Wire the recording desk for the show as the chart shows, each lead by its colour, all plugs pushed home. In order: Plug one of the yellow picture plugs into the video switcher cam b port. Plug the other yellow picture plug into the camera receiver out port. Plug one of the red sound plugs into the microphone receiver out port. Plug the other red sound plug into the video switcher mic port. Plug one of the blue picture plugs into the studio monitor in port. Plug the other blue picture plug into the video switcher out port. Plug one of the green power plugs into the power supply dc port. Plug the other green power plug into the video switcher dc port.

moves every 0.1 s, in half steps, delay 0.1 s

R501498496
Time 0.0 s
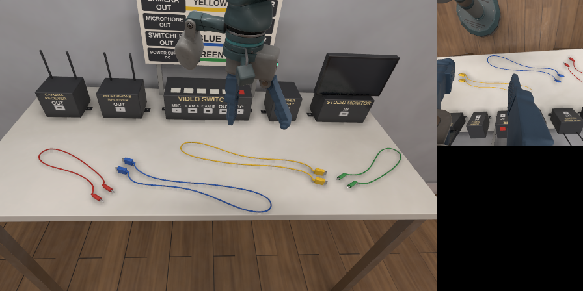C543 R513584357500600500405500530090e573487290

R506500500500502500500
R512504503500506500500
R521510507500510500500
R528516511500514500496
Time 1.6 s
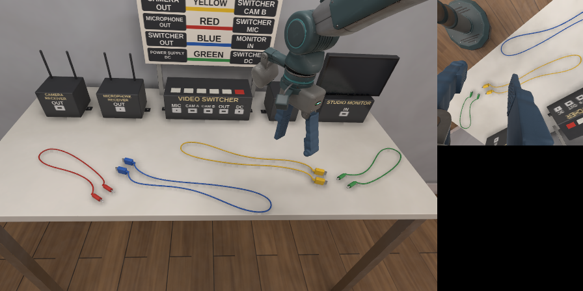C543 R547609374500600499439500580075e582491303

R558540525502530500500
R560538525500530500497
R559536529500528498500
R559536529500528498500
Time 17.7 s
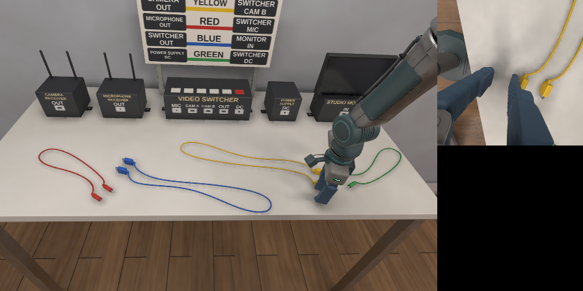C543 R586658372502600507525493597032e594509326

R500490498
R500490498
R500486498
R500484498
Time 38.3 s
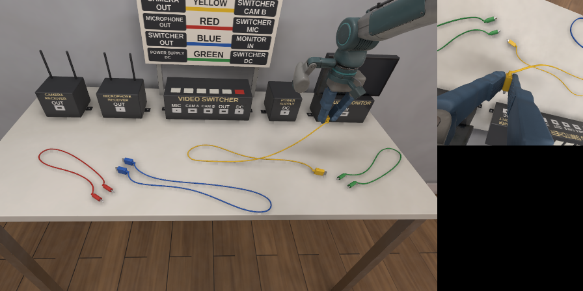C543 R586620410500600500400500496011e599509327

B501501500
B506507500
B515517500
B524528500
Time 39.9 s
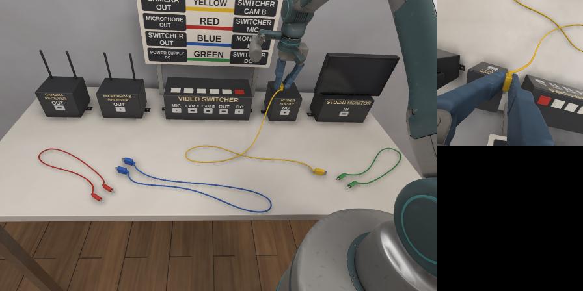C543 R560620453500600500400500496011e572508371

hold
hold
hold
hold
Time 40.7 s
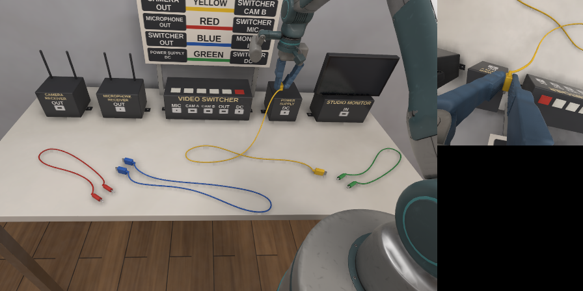C543 R560621455500600500400500496011e572510372

R510502517500500502500
R512504519
R513504524501500502500
R512508526
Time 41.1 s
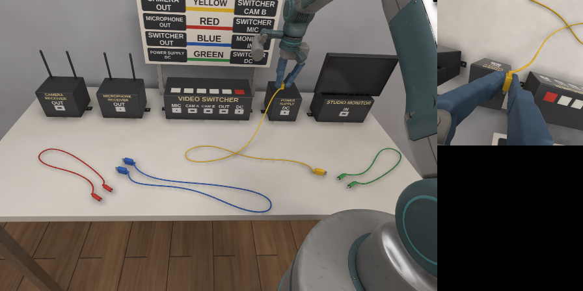C543 R562622459499600499400499496011e573513374

R511516521
R510522517501500502500
R506524510
R503524503
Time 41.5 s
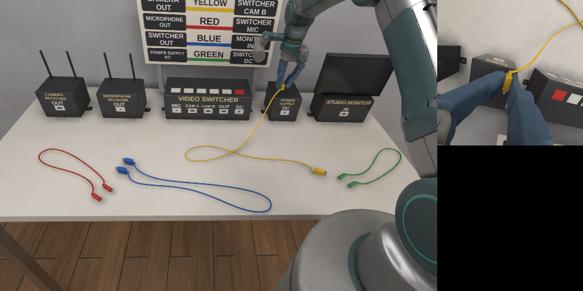C543 R564626464497600500400497496011e575519378

R500522500
R500518498
R501512496
R501508496
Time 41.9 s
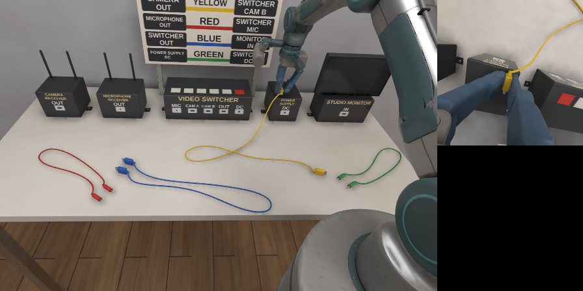C543 R564631464497600500400497496011e575522380

R501502496500500502500
hold
hold
hold
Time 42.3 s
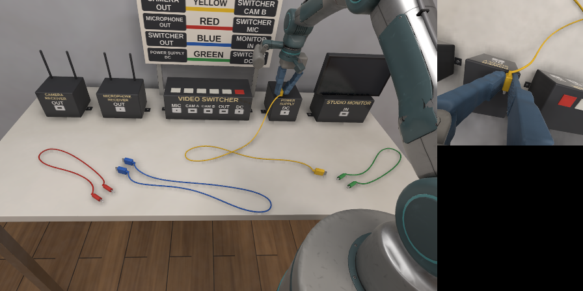C543 R564632464496600500400496496011e575522380

hold
R500498498
hold
hold
R502498499
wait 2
R500498498
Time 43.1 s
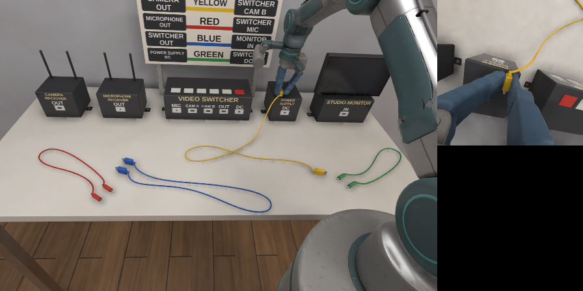C543 R564632464496600500400496496011e575523381

R500500498
hold
R501500496
hold
hold
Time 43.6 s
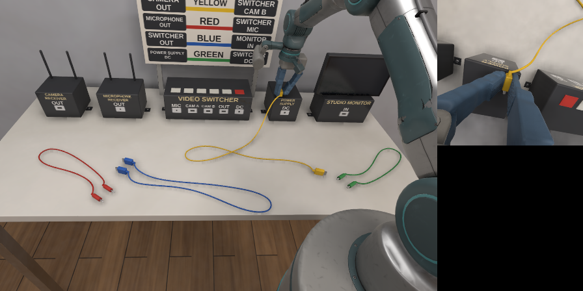C543 R564633465496600500400496496011e575523381

hold
R503498497
hold
R501500496
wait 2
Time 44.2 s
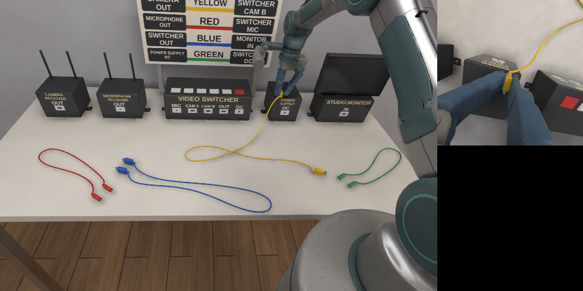C543 R564633464496600500400496496011e575523381

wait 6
R500496498500500500514
R500496498500500500504
hold
hold
R500496498
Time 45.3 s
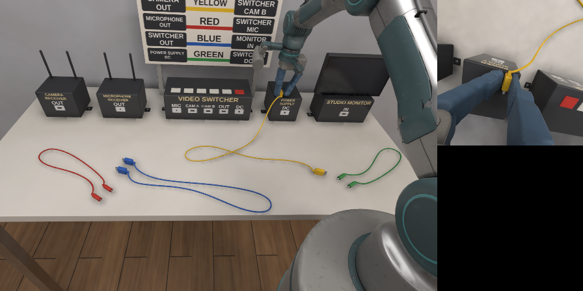C543 R564633464497600499400497496015e575523381

hold
R499496498500500500504
R497494497
R495494497502500500504
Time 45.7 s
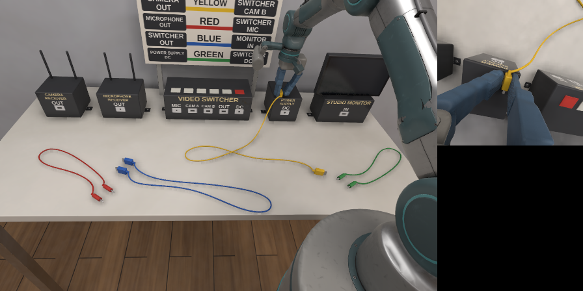C543 R564633464497600499400497496018e575523381

R493496496
R493498496500500500503
R492498498
R492498498
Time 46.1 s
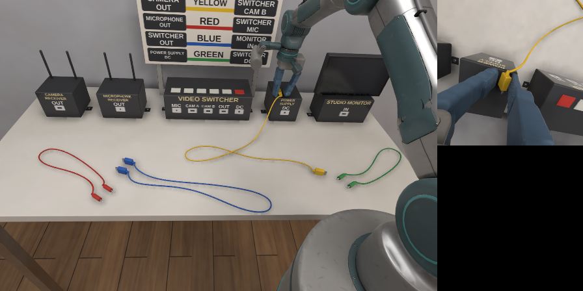C543 R562633464497600500400497496025e574523381

R492496498
R492496498
R495498497
R495498497500500500503
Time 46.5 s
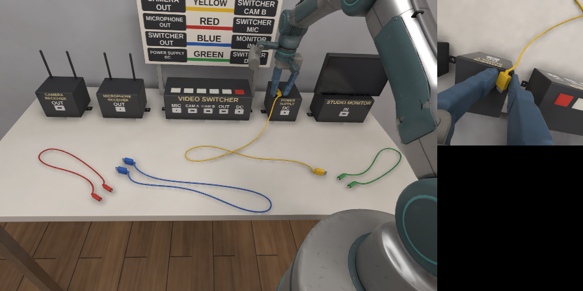C543 R560633465497600500400497496025e573524381

R495496497
R495496497
hold
hold
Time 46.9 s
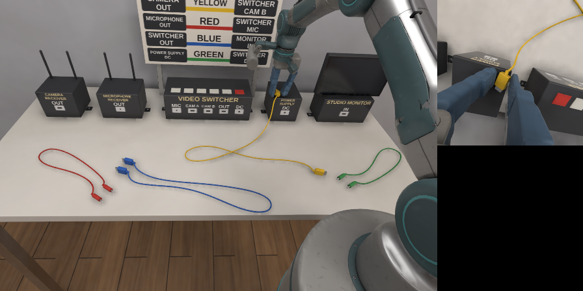C543 R559633464497600500400497496028e572524381

hold
R501498496500500500505
hold
hold
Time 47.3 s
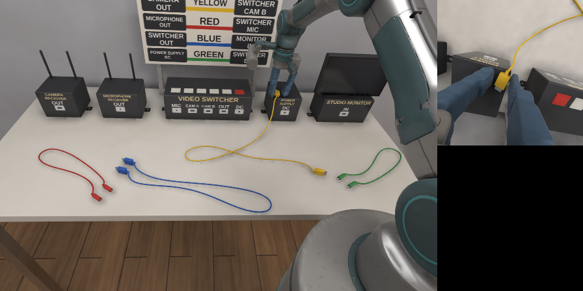C543 R559633464497600500400497496033e572524381

R500496498
hold
R499498498
hold
R499498498
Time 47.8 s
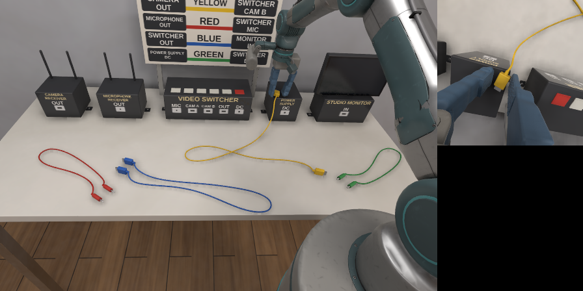C543 R558633464497600499400497496033e572524381

R500500498
R501500496
R501500496
R501500496
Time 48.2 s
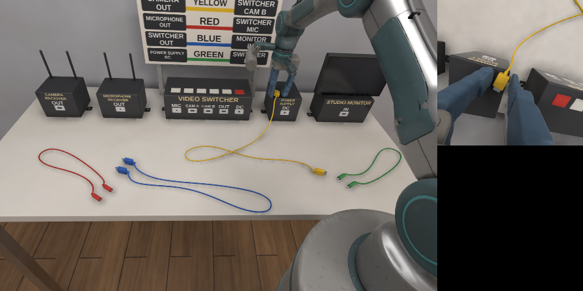C543 R558634464497600499400497496033e572524381

hold
hold
hold
R501498496501500502496
R501498494501500504500
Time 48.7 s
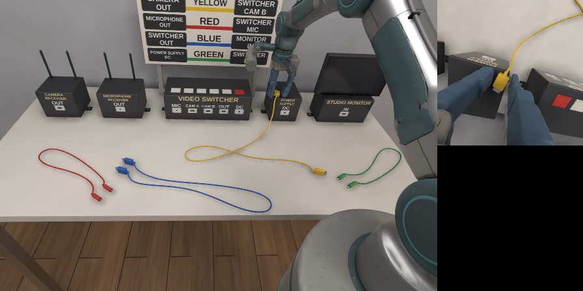C543 R558634464497600500400497496033e572524381

R502498492501500504500
R500498498500500500500
hold
hold
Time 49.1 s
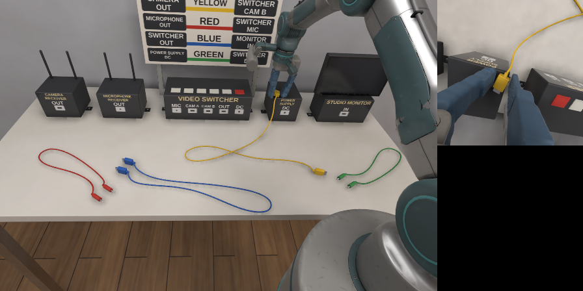C543 R558634464496600500400496496029e572524381

hold
hold
hold
R500496498500500502503
hold
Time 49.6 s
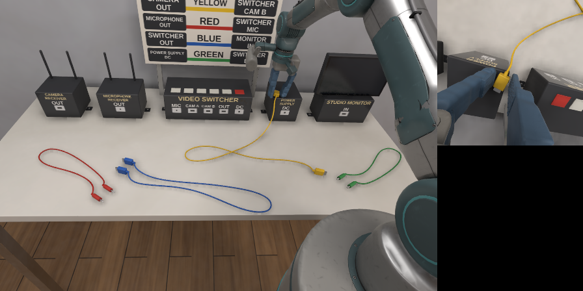C543 R558634464496600500400496496029e572524381

R503496497
R501498496
hold
hold
hold
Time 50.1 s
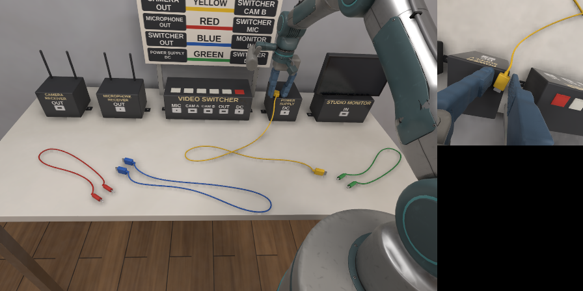C543 R558634464495600500400495496032e572524381

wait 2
R500496498
hold
R503496497
R504496493
R504496493
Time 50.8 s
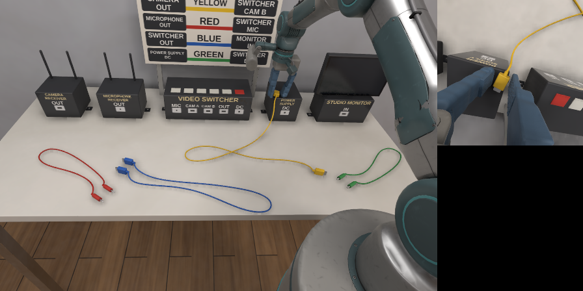C543 R558634464495600500400495496032e572524381

R502496492
hold
hold
hold
R501496496502500500497
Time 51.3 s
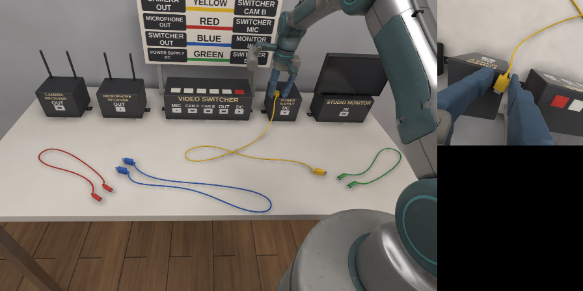C543 R558634463495600500400495496032e572523380

hold
R503496497500500500493
R502498499
R500498498500500500497
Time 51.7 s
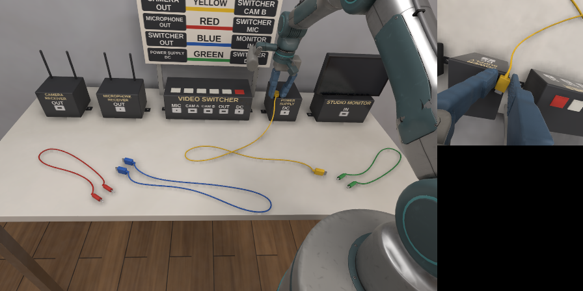C543 R558634463495600500400495496025e572523380

hold
R500496498500500500478
hold
hold
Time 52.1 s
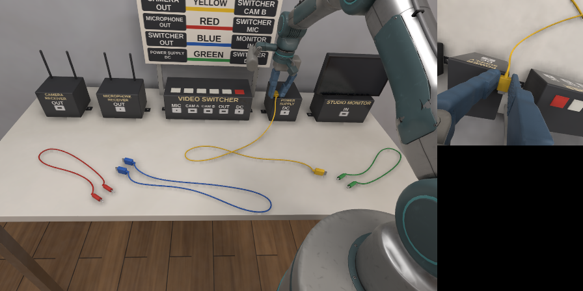C543 R558634463495600500400495496020e572523380

hold
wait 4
R501488494
R500480492
R496472484
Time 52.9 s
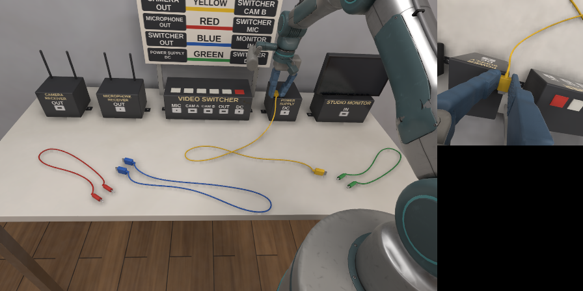C543 R558633463495600500400495496019e572523380

R487472476
R475474467
R465478458
R457482450
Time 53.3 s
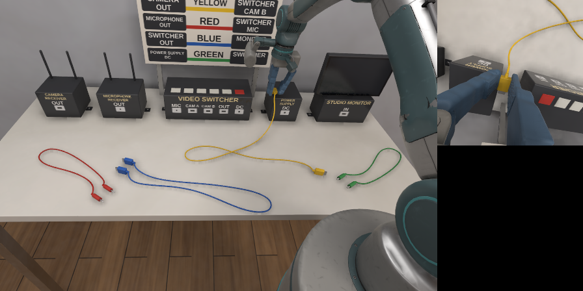C543 R554628458495600500400495496019e571517376

R453486447500500502500
R448488452
R442488459
R436492468
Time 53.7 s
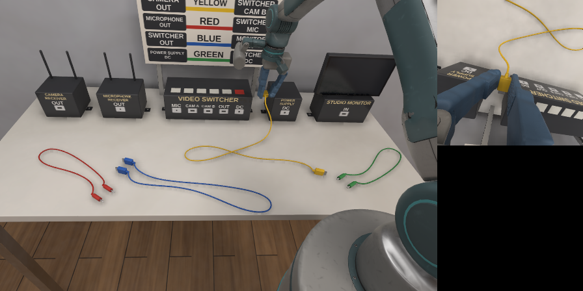C543 R543626448494600500400494496019e566510370

R432494475
R431498481
R429498487
R429496487
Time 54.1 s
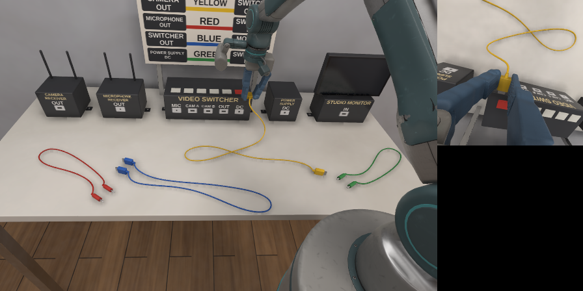C543 R529625444495600500400495496019e559509368

R429494487
R427494486
R429494487
R434494486
